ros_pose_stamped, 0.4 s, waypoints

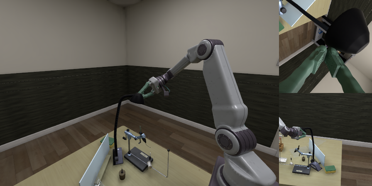R 447 -48 390, 43 74 -52, 0 57 82, 0. Camera 62 390 592, 63 -72 -30, -75 -66 0
pose: {position: {x: 0.4473, y: -0.0477, z: 0.3901}, orientation: {x: 0.103, y: 0.864, z: 0.452, w: 0.195}}
gripper: {position: 0.0000}

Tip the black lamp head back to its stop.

pose: {position: {x: 0.4460, y: -0.0462, z: 0.3861}, orientation: {x: 0.099, y: 0.867, z: 0.450, w: 0.192}}
gripper: {position: 0.0003}
